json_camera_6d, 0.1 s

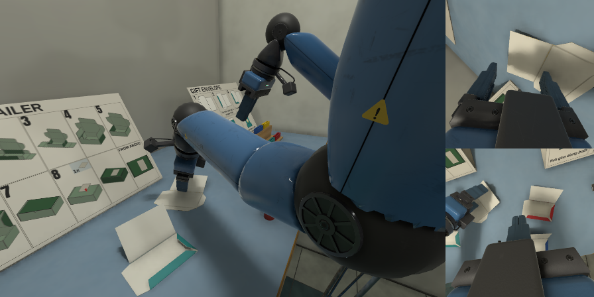R 56 -96 584, -35 75 56, 59 -29 76, 0. L -106 74 584, -19 58 79, -13 79 -60, 79. Base. Camera 321, -2 -94 -35
{"right": {"position": [0.056, -0.096, 0.584], "rotation": [-0.730, -0.597, 0.333, 0.585, -0.295, 0.755], "gripper": 0.000}, "left": {"position": [-0.106, 0.074, 0.584], "rotation": [0.973, 0.219, 0.078, -0.129, 0.787, -0.604], "gripper": 0.079}, "base": [0.000, 0.000, 0.000]}

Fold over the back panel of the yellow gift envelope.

{"right": {"position": [0.056, -0.095, 0.585], "rotation": [-0.730, -0.597, 0.333, 0.585, -0.294, 0.756], "gripper": 0.005}, "left": {"position": [-0.107, 0.077, 0.591], "rotation": [0.962, 0.271, 0.036, -0.143, 0.609, -0.780], "gripper": 0.079}, "base": [0.000, 0.000, 0.000]}
